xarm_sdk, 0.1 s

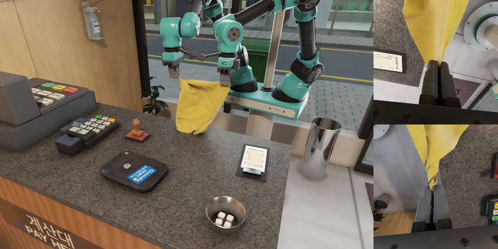R 673 -222 1080, 0 5 -100, 99 15 0, 2. L 630 0 1079, 2 0 -100, -97 -24 -2, 2. Camera 1500 394 1423, -72 -48 -50, -55 83 -1
right.set_servo_cartesian([673.1, -222.5, 1080.0, 179.8, -2.6, 98.6])
right.set_gripper_position(16)
left.set_servo_cartesian([630.4, 0.3, 1079.0, -179.0, -0.4, -76.4])
left.set_gripper_position(21)

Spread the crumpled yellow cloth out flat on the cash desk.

right.set_servo_cartesian([640.4, -196.9, 1096.6, 180.0, -1.3, 98.7])
right.set_gripper_position(0)
left.set_servo_cartesian([601.9, 37.9, 1096.3, -179.6, -0.1, -79.1])
left.set_gripper_position(0)
